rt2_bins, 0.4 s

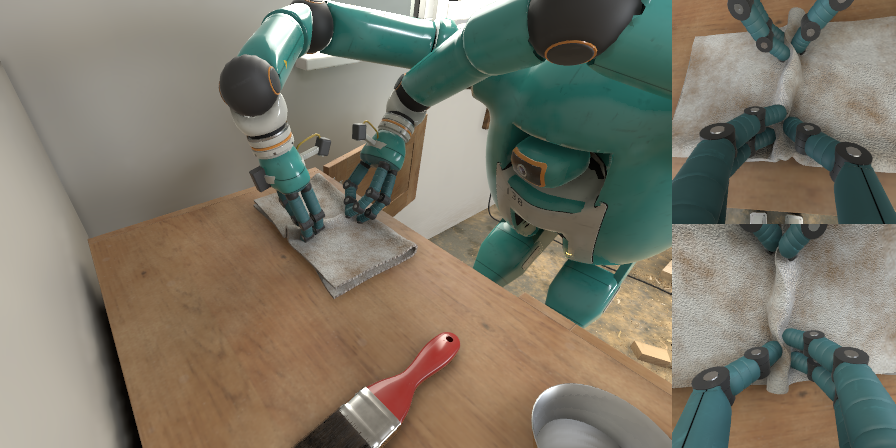R 530 -181 823, -24 9 -97, 3 100 9, 1, tips 0 -10 145, 12 7 147, -12 10 146. L 435 -176 822, 67 13 -73, -3 -98 -20, 0, tips 0 7 145, 12 -6 147, -12 -14 146. Camera 772 231 1163, -48 -66 -57, -81 59 0

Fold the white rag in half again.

0 129 133 142 128 128 128 255 128 128 128 128 128 128 128 128 128 130 133 143 128 128 128 255 128 128 128 128 128 128 128 128 128
